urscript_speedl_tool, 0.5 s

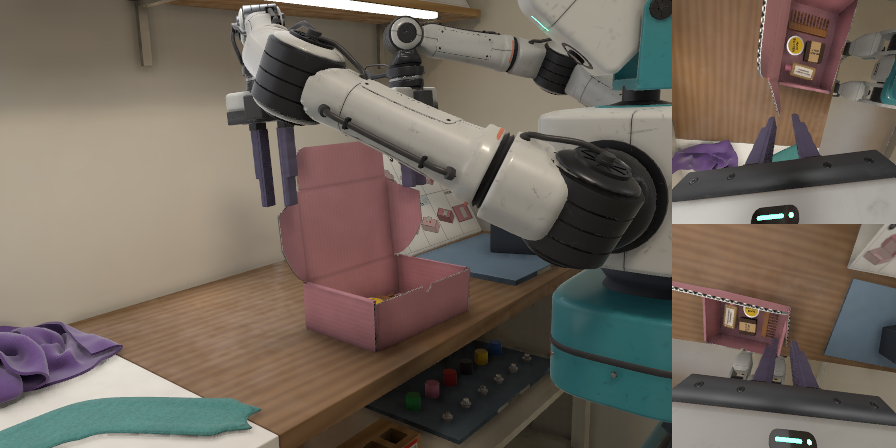R 138 150 1122, 6 100 -6, 66 1 75, 23. L -94 145 936, 5 100 -5, 89 -7 -45, 30. Base. Camera 380, -1 20 98, 100 4 0

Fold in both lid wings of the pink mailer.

speedl(in_tool([-0.002, 0.009, 0.043, -0.01, 0.00, -0.13]), a=5) # right
rq_move(210) # right
speedl(in_tool([0.018, -0.016, 0.055, -0.03, -0.01, 0.02]), a=5) # left
rq_move(205) # left
set_base([0.000, 0.000, 0.000])
